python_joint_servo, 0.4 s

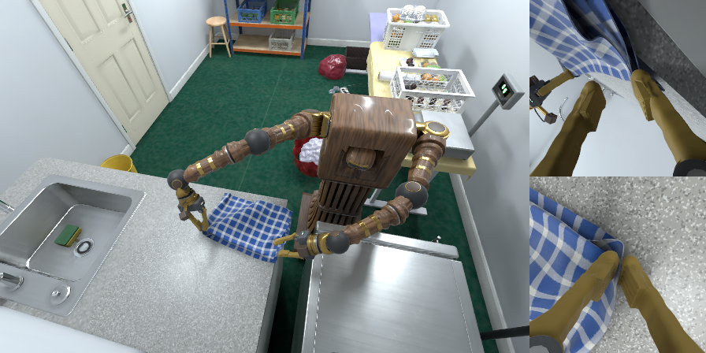R joints 117 26 -51 47 -115 83 -67, 545 -568 965, 34 34 -88, 13 -94 -32, 2. L joints 93 -14 75 41 152 37 175, 558 -267 954, 7 -85 -51, 54 47 -70, 28. Torso joints 330. Camera 876 -213 1796, -58 -17 -79, -23 97 -4
right.servo_j([2.036, 0.458, -0.890, 0.815, -2.001, 1.442, -1.161])
right.gripper.move(0.002)
left.servo_j([1.623, -0.244, 1.304, 0.715, 2.648, 0.640, 3.053])
left.gripper.move(0.028)
torso.move(0.330)

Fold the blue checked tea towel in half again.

right.servo_j([2.027, 0.475, -0.879, 0.813, -1.975, 1.386, -1.193])
right.gripper.move(0.000)
left.servo_j([1.792, 0.048, 1.213, 1.156, 2.682, 0.515, 3.044])
left.gripper.move(0.044)
torso.move(0.331)
